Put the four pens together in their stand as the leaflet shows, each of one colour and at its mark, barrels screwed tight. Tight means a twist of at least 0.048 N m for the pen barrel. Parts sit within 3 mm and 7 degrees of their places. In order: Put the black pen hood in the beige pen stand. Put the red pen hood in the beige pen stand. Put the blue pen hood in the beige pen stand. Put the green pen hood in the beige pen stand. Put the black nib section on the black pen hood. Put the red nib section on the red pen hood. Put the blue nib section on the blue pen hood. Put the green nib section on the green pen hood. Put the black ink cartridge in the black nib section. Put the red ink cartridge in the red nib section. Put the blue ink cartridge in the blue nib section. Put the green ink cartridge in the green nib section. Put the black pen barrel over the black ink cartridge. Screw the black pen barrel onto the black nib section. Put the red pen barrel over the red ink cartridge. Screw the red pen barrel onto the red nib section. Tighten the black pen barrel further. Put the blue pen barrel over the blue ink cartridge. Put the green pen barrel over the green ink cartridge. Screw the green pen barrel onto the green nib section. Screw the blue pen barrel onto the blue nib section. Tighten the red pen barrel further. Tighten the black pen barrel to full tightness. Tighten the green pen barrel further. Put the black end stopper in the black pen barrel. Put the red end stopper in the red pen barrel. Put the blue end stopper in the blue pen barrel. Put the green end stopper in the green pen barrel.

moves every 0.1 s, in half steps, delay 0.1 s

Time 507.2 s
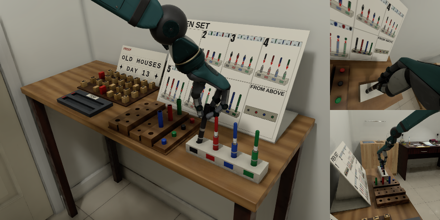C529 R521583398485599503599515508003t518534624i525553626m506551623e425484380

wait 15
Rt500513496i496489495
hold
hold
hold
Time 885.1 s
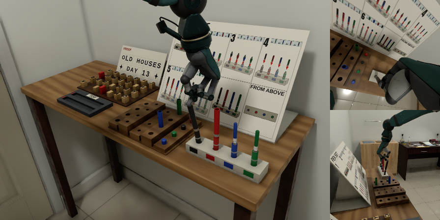C529 R513577398462589475580545539000t521544580i519541622m506543574e429489383

R494510496504516503500
R494510496503516501500i499504501
R494510496503514501500
R494510496501512502500
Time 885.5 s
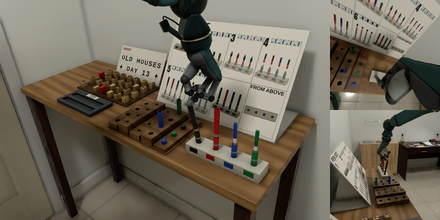C529 R513576398459589481584545531000t521544580i518541622m506543574e428489382

hold
hold
R493510499
Ri499502501
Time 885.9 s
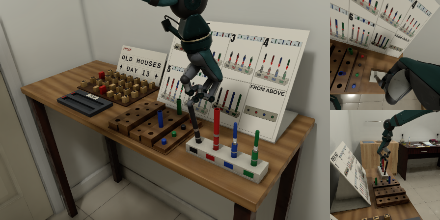C529 R513576398458589484585545527000t521544580i518542622m506543574e429489382

Ri499501501
R495510498501504502500
R495510498501508502500i500499500
R494510496501512502500
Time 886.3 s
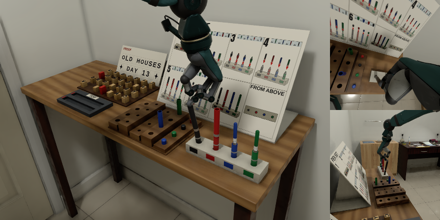C529 R513576398458589484585545526000t521544580i518541622m506543574e429489382

R494510496503516501500
R494510496503516501500
R494508496503516501500i500501500
R492508497503516501500
